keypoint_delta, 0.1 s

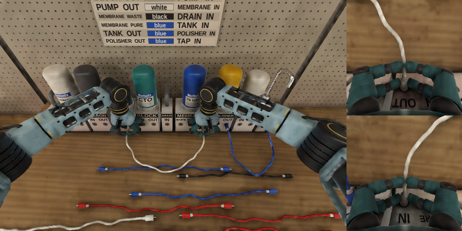R 122 524 417, 0 100 3, -100 0 -5, 1, tips 19 -7 109, 19 10 109, -19 13 108, -19 -12 108. L -185 524 417, 0 100 3, -100 0 2, 1, tips 19 8 110, 19 -9 109, -19 -13 108, -19 13 108. Base. Head 0 45. Camera 569, 0 71 70, 100 0 0

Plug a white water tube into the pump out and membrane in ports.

R500501499504499501495499500t500494499i500503498m500502499r500498499 L500501499495500500504500500t500506499i500496499m500497501r500502501 E500499
